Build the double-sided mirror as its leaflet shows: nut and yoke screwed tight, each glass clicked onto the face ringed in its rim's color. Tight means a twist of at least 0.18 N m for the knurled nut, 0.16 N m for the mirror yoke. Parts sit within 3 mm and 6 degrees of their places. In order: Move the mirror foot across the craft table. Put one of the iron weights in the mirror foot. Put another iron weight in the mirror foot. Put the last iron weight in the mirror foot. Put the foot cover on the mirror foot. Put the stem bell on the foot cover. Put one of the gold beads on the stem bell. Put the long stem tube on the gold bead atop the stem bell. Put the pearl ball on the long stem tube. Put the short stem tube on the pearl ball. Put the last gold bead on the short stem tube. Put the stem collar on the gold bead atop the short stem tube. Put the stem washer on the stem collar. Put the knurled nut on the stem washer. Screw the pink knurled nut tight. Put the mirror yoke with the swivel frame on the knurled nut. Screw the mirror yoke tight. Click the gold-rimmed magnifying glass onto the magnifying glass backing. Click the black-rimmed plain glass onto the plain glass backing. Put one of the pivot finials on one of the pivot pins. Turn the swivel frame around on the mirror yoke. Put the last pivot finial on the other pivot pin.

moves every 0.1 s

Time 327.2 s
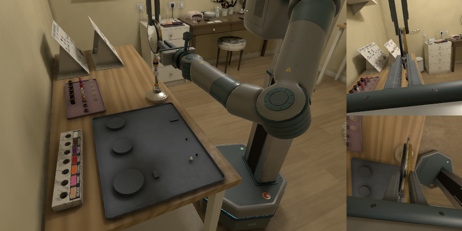C535 R480558506500600501592500540020e499469586 L489571483459499591591500541012e563566350

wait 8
L501499501
L500499503
L500498505
L499498506
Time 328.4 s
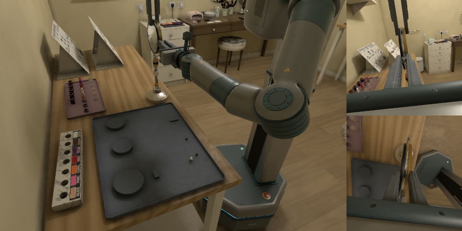C535 R480558506500600501592500540020e499469586 L489571484459499591591500541012e562566351

L499499506
L498499506
L499499506
hold
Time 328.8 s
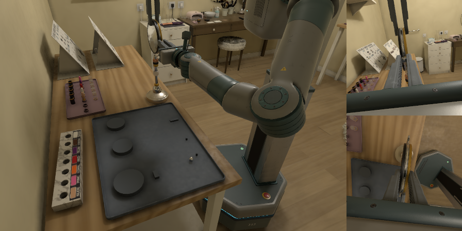C535 R480558506500600500592500540020e499469586 L489571486460499591591500540012e560566352

hold
hold
hold
R502499500500500500530 L499499504500500501518
hold
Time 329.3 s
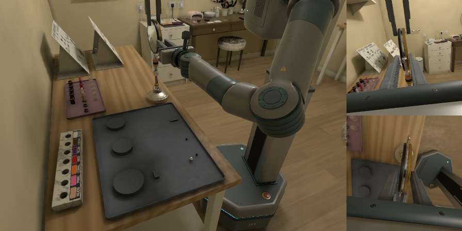C535 R480558506500600501592500540047e499469586 L488571486460499591591500540031e560566352

L500499503
hold
L504499494
R500500500499500500500 L508499484
